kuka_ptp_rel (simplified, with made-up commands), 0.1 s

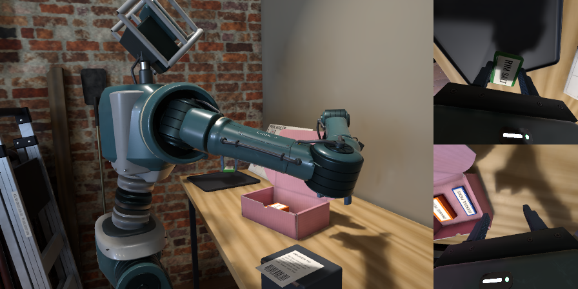R joints 64 53 -58 103 -103 103 -144, 456 -276 135, 0 0 -100, 15 -99 0, 72. L joints 81 60 -89 82 -94 82 -102, 502 398 83, 0 0 -100, 83 -56 0, 54. Torso joints 445. Base. Camera -169 -824 404, 44 89 -14, 89 -45 -4

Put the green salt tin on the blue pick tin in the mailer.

R: PTP_REL {A1 0.00, A2 -0.02, A3 -0.01, A4 -0.07, A5 -0.01, A6 -0.01, A7 -0.04}
L: PTP_REL {A1 0.11, A2 -0.67, A3 0.14, A4 4.79, A5 -0.78, A6 0.67, A7 1.57}
L: GRIP(44.6)
